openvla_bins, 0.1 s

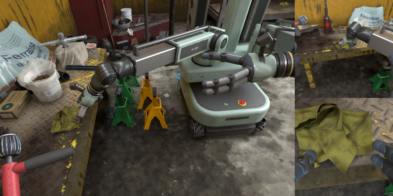R -293 52 751, -61 55 57, -1 -72 69, 80, tips 0 -49 146, 12 48 147, -12 48 147. L 158 -74 460, -96 2 29, 20 -67 71, 126, tips 0 75 145, 12 -74 147, -12 -74 147. Camera 1024, -4 -73 -68

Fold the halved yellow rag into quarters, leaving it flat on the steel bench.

128 124 125 149 105 111 163 128 128 128 128 128 128 128 129 128 128 128 128 128 128 128 255 128 128 128 128 128 128 128 128 128
